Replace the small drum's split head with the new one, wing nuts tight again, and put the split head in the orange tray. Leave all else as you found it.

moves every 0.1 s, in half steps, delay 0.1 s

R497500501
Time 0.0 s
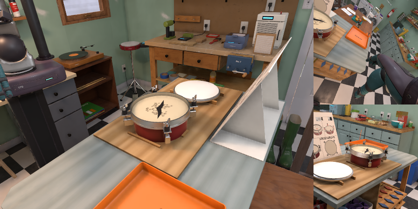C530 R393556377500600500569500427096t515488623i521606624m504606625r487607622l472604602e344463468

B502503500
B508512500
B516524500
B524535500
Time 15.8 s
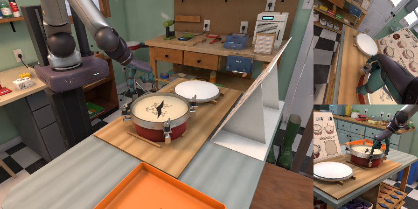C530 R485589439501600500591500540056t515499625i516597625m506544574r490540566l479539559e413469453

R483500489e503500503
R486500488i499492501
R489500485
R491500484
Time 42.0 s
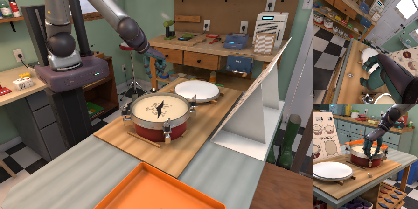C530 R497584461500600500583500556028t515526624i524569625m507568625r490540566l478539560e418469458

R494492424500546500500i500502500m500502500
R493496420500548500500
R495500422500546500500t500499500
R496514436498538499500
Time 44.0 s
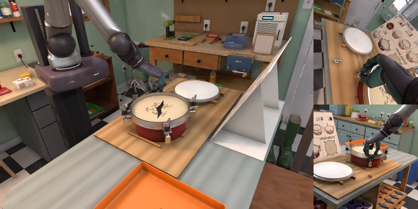C530 R496594440500600500599500516012t515532624i524559625m506558625r490540566l478539560e420472450

Rt501513496r500500497l501501497
R497492501i499494498r500500497
R497484501i499493498m500495498r500500497l501501498
R497476501i499492498r500500497l501500498
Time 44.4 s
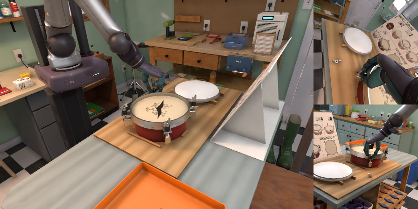C530 R496594440500600500599500516010t515534624i523560625m506557625r490540562l479540556e420472450

R496472500i499493498r500500497l500500498
R496470500
R497470501r500501497l500500498
R497468501
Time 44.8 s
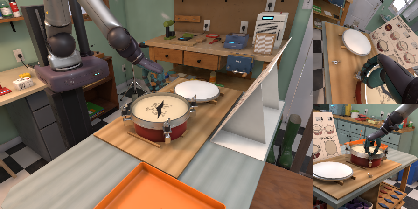C530 R496589440500600500599500516010t515534624i524559625m507557625r490540559l479540554e418470454

R497470501l500501498
R497476501
Rr499501499l500501498
hold
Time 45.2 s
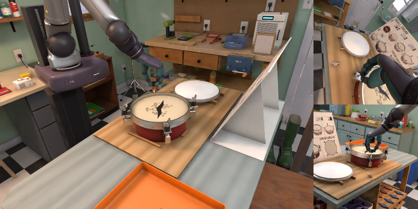C530 R496585440500600500599500516010t515534624i524559625m507557625r490541557l478541552e416468457

hold
R504498527500490500500r500501499
R513498559500478500500
R521498593500464500500
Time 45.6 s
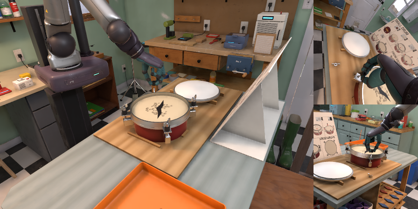C530 R497585442500600500598500519010t515534624i524559625m507557625r490542556l478541551e416468458

R526498612500456500500
R527500621501452498500
R524504622501452498500
R522516612501452498500
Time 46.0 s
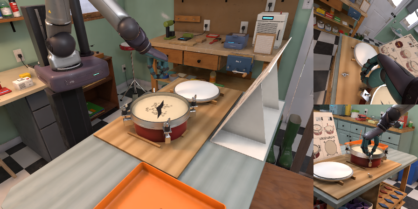C530 R501585460500600500591500542010t515534624i524559625m507557625r490543556l478541551e418469459

R520532596500456500500
R514564572500468500500
R511592548e578550445
R505604526e573560430
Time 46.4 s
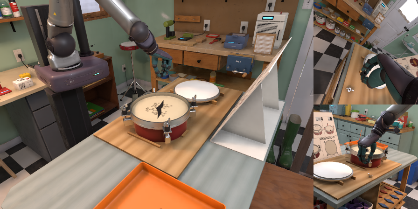C530 R505592476500600499578500562010t515534624i524559625m507557625r490543556l478541551e426472457

R501598509e563564424
R497576501
R496554499
R497538501
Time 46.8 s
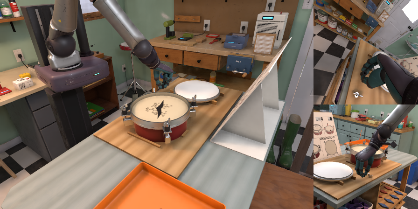C530 R506607477500600500578500563010t515534624i524559625m507557625r490543556l478541551e437482445

R497528501
R497518501
hold
hold
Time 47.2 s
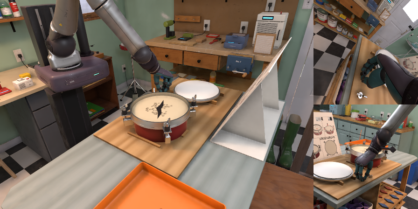C530 R506612477500600500578500563010t515534624i524559625m507557625r490543556l478541551e440487439

hold
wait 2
R497500501t500506499i499496499m500498500
Rt500501500i500499500m500499500
Rt500498500i500502500m500502500
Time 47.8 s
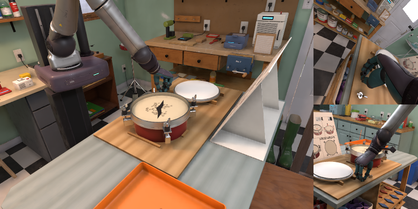C530 R506612478500600500578500563010t515533624i524559625m507557625r490543556l478541551e440488438

Rt500496500i500505500m500504500
Rt500491500i500511500m500513500r500499502l500499501
Rt500489500i500512500m500512500r500497503l501498505
Rt501489500i500511500m500508500r500498506l500499504
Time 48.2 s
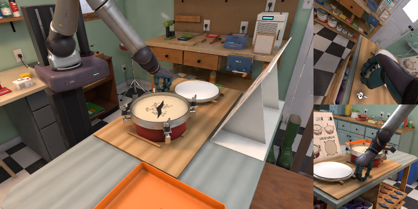C530 R506612478500600500578500563018t515530624i524563625m507562625r490542556l478541551e440488438

Rt501491500i500508500r500499504l500499503
R497488501l500500502
R497470501t500502500i500501500r500500505l501499505
R497440501t500509500i500498500m499498500r500500504l501500504
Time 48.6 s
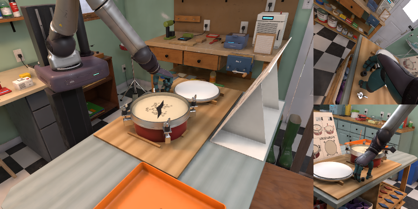C530 R506612478500600500578500563040t515518624i524575625m507570625r490540561l478539555e440487439

R500406500t500514499i500494500m499495499r500501500l501500500
R502380494t500499500i500499500m499500500r500500501l500500501
R506366485t500503500i500498500m500499500l500500501
R514380460500506500500t500501500m500501500r500500501l500500501
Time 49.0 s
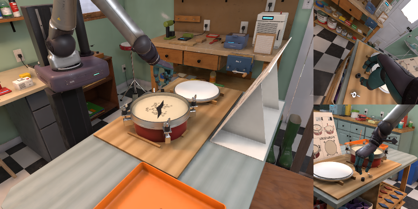C530 R506599478500600500578500563027t515527624i524571625m506567625r490540564l479539558e434477451

R527412427500518500500t499500500i500499500m500502500
R540448395500528500500t500493500i500504500m500507500r500500501
R550474376502532501500t500491501m500507501r500500501e518510488
R554488366500532500500t500491500i500507500m500508500
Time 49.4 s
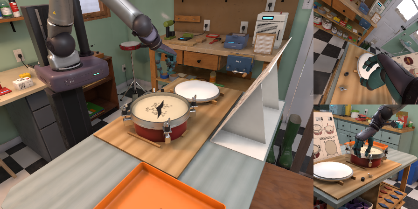C530 R510583468501600500582500557031t515525624i524571625m506570625r490540565l479539559e425471459

R554492365500530500500t500494500
R552492366500530500500t500494500i500505500m500505500
R549490367500530500500
R550490371500530500500t500495500i500504500m500504500
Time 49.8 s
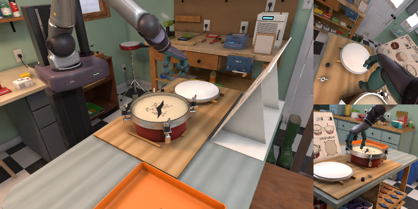C530 R520581446500600500591500541048t515515624i524578625m506579625r490540566l479539559e431475454

R551492374498530499500t500497500
R544494384498528499500t500497500i500503500m500503500
R538494401498524499500
R525494426498518499500t500498500i500502500m500502500e529524486
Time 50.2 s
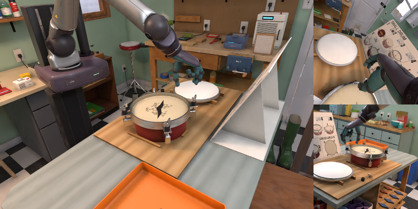C530 R529580425500600500597500525057t515511624i524582625m506583625r490540566l479539559e438480449

R517496453499512497500e522518494
R509498473e514512497
Re507506499
hold
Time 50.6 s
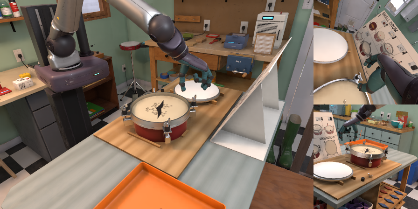C530 R533580415500600500599500517060t515509624i524584625m506584625r490540566l479539559e442484447

R498498499500500500500
R497498501
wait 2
Rt500498501i499503501m500495499
Rt500491501i497510501m499479490
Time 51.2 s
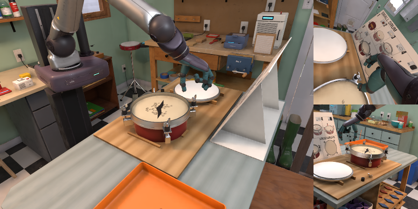C530 R533580414500600500599500517060t515509624i524584625m506584625r490540566l479539559e442484447

Rt500484500i494517500m499466472
Rt500482498i493517498m500468457
Rm501481466
Rm501494483
